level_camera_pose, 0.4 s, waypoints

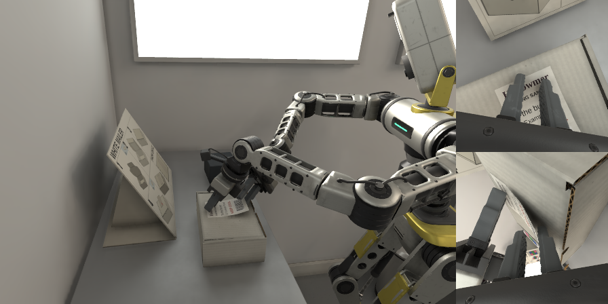R 57 455 739, -56 44 -70, 53 84 9, 16. L -31 461 715, -43 88 21, 43 0 90, 19. Base. Camera 551, 1 39 92, 100 -3 0
R514614435444544430553584509016 L492615429457588521543500590019 B500500500

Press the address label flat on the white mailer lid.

R516613435444544430554584509016 L492616429458588520543500590019
